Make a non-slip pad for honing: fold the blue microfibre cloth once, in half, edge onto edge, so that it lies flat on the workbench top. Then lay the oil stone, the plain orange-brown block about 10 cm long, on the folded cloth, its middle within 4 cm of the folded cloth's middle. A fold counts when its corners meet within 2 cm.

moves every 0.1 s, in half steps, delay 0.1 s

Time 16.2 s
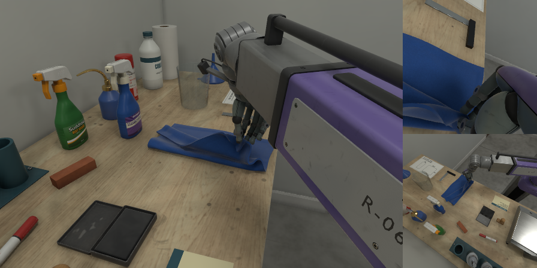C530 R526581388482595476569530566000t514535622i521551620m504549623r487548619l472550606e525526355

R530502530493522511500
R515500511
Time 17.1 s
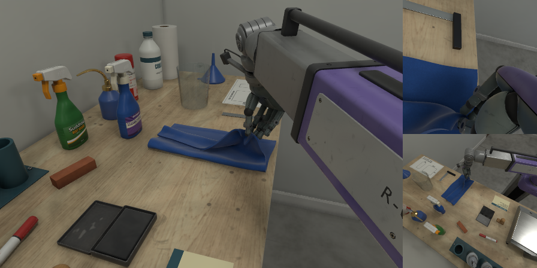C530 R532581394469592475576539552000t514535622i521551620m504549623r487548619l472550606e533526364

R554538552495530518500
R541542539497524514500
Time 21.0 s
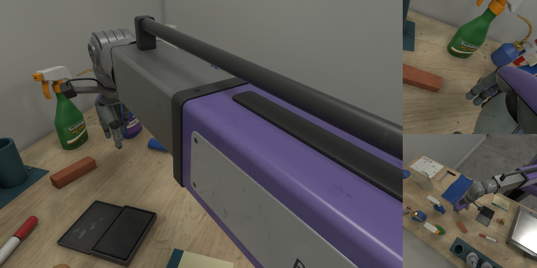C530 R447577380506600494442509581051t515514622i521581623m504581623r488581619l472583606e479526343

R398516472507454511500
R414522477505464508500
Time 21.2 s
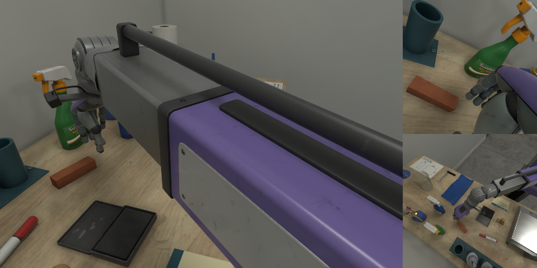C530 R436578377504600498428504570051t515514622i521581623m504581623r488581619l472583606e474528342

R433532483502478506500
R455538488500490506500
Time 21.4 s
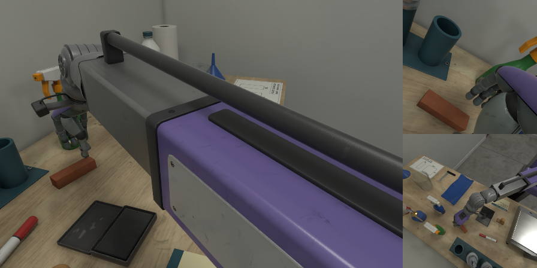C530 R428580375502600500421501561051t515514622i521581623m504581623r488581619l472583606e468530341

R476526494
R494512498500500502500
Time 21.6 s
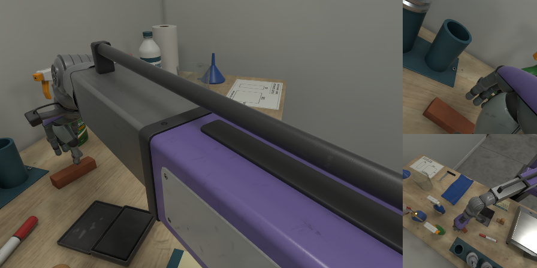C530 R424584374501600500419501559051t515514622i521581623m504581623r488581619l472583606e465534341

hold
hold
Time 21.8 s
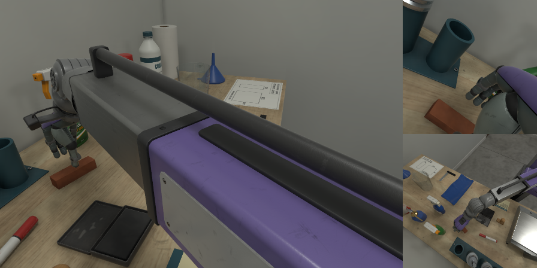C530 R423585374501600500419500559051t515514622i521581623m504581623r488581619l472583606e464535341

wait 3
R504496500
hold
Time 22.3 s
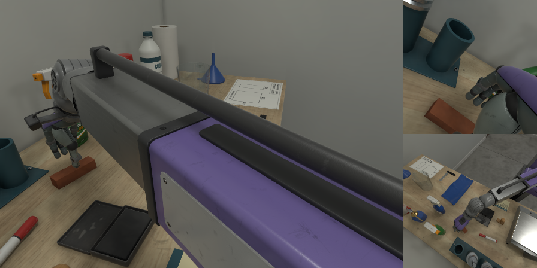C530 R423585374500600500419500559051t515514622i521581623m504581623r488581619l472583606e464535341

hold
hold
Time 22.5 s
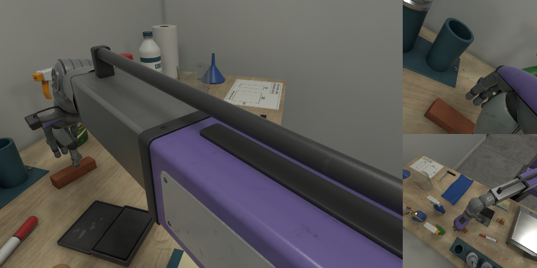C530 R424585374500600500419500559051t515514622i521581623m504581623r488581619l472583606e464535341

R502516500
R502532500
R502542500500498500500
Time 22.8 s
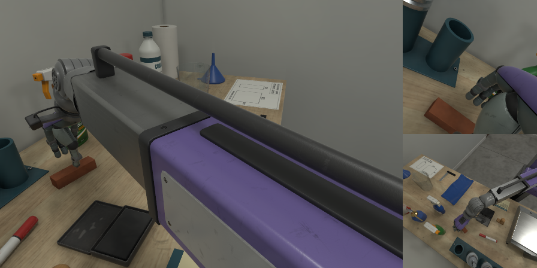C530 R424586374500600500419500559051t515514622i521581623m504581623r488581619l472583606e464536341

R502538500
R502530500
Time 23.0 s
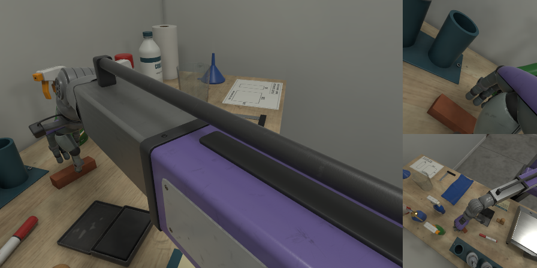C530 R424590374500600500419500559051t515514622i521581623m504581623r488581619l472583606e464539342

R502520500
hold
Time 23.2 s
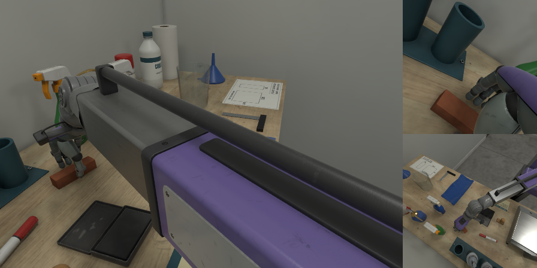C530 R424593374500600500419500558051t515514622i521581623m504581623r488581619l472583606e465542342

R500502498
hold
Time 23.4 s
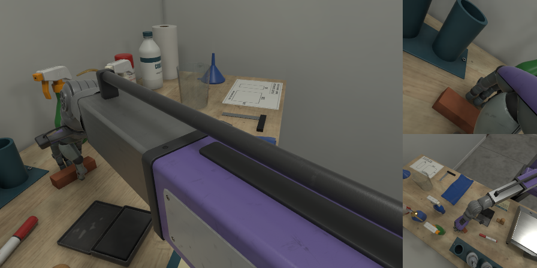C530 R424595374500600500419500558051t515514622i521581623m504581623r488581619l472583606e465543342

Rt500503500i500496500m500497500r500497500l500497501
R502498500t500504500i500494500m500495500r500495500l500495501
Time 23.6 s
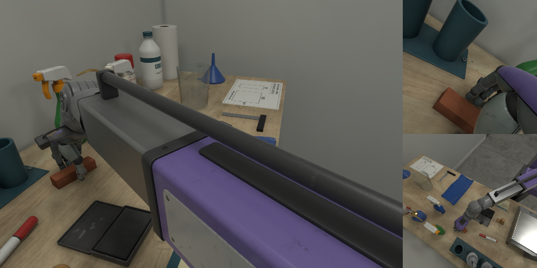C530 R424595374500600500419500558051t515514622i521581623m504581623r488581619l472583606e464544342

Rt500504500r500495500
Ri500495500m500495500r500495500l500495501
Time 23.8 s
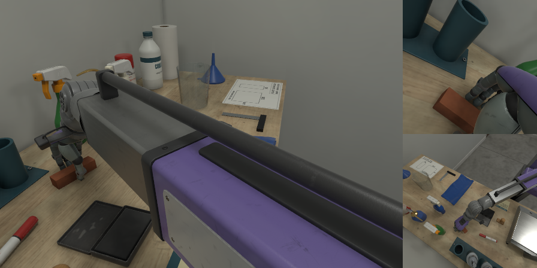C530 R424595374500600500419500558047t515516622i521578623m504578623r488579619l472580607e464544342

Ri500495500m500495500r500495500l500495501
Rt500502500i500495500m500495500r500495500l500495501
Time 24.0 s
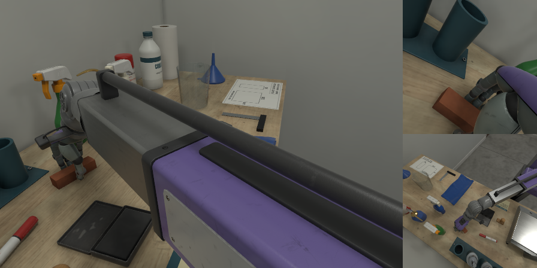C530 R424595374500600500419500558042t515518622i521575623m504576623r488576619l472578607e465544342

Rt500503500i500496500m500495500r500495500l500495500
Rt500504500i500496500m500495500r500495500
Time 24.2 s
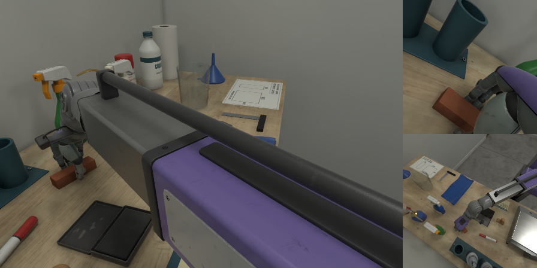C530 R424595374500600500419500558038t515519622i521571623m504572623r488573619l472574608e465544342

Rt500505500i500496500m500495500r500495500l500496500
Rt500505500i500495500m500495500r500495500l500494500
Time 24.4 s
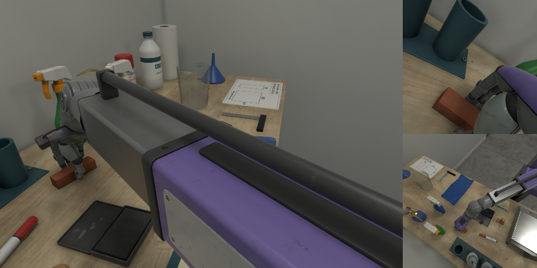C530 R424595374500600500419500558033t515521622i521569623m504569623r488570619l472571608e465544342

Rt500505500i500495500m501500500r500495500l500494500
Rt500505500i500495500m500501500r500495500l500495500
